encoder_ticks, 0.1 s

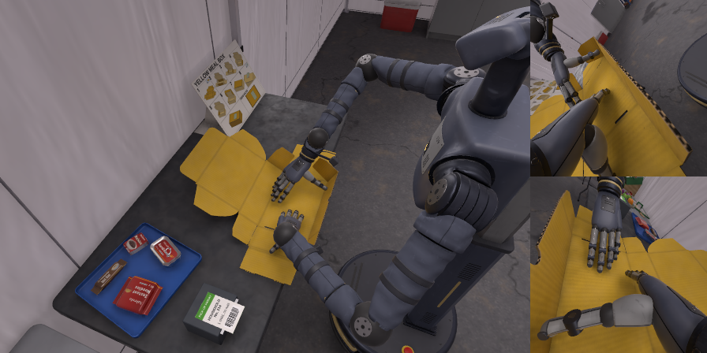R joints 78 31 -115 97 57 -26 26, 490 -32 778, -1 0 -100, 51 86 0, 96, tips 94 -22 85, 25 136 106, 4 150 105, -16 136 106, -36 114 95. L joints 18 41 -38 100 71 -60 -69, 456 163 748, 24 -1 -97, 1 100 -1, 96, tips -16 28 105, 29 -144 96, 5 -153 102, -18 -143 100, -34 -118 92. Torso joints 698. Base. Camera 260 770 1759, 28 -62 -73, -92 -38 -3
2933,2399,738,3149,2692,1756,2349,96,94,-22,85,25,136,106,4,150,105,-16,136,106,-36,114,95,2254,2517,1618,3181,2856,1370,1264,96,-16,28,105,29,-144,96,5,-153,102,-18,-143,100,-34,-118,92,698,0,0,2048

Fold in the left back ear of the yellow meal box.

2923,2392,735,3131,2695,1766,2342,96,84,-27,92,25,136,106,4,150,105,-16,137,106,-36,114,95,2258,2506,1600,3158,2827,1361,1274,96,-11,21,113,31,-135,105,9,-144,112,-18,-143,99,-34,-118,92,696,0,0,2048
